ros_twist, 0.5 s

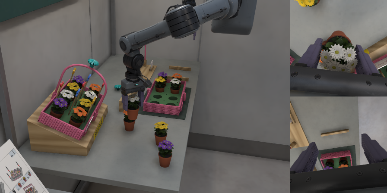R 240 -460 282, 0 0 -100, -100 -1 0, 93. L 387 399 188, 0 0 -100, 71 71 1, 68. Base. Camera 92 1612 834, 18 -88 -43, -98 -21 3

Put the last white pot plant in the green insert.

right_twist: {linear: {x: 0.000, y: 0.000, z: 0.000}, angular: {x: 0.00, y: 0.00, z: 0.00}}
right_gripper: {position: 0.093}
left_twist: {linear: {x: -0.024, y: -0.243, z: 0.004}, angular: {x: 0.00, y: 0.00, z: 0.00}}
left_gripper: {position: 0.062}
cmd_vel: {linear: {x: 0.000, y: 0.000}, angular: {z: 0.000}}
